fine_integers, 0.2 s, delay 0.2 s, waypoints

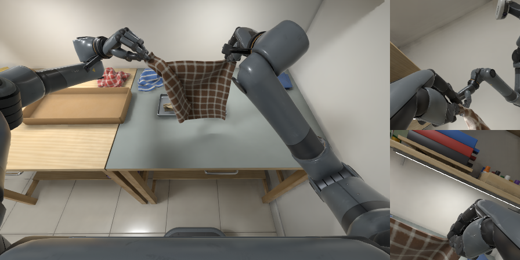R 598 -107 344, 42 24 -88, 91 -11 40, 0, tips 16 47 121, 24 53 123, 6 55 124, -14 43 57. L 599 155 343, -24 -87 -43, 11 41 -90, 0, tips 17 -52 120, 25 -59 126, 6 -40 118, -14 -43 57. Base. Head 0 54. Camera 123 0 629, 58 0 -81, 0 -100 0
59757,-10653,34423,21322,20134,7276,0,1640,4697,12067,2408,5337,12347,560,5533,12415,-1358,4310,5657,59921,15478,34315,-3340,-25183,15969,0,1678,-5205,11966,2458,-5938,12599,560,-4019,11802,-1353,-4259,5673,0,0,0,-1,9494

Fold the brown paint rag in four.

59717,-10669,34532,21382,20164,7189,0,2175,7294,10550,2349,3982,11635,560,4019,11552,-1345,4278,5650,59891,15469,34333,-3292,-25225,16020,0,2212,-7448,10565,2283,-3566,11535,560,-3651,11572,-1342,-4263,5665,-38,0,-1,-4,9498
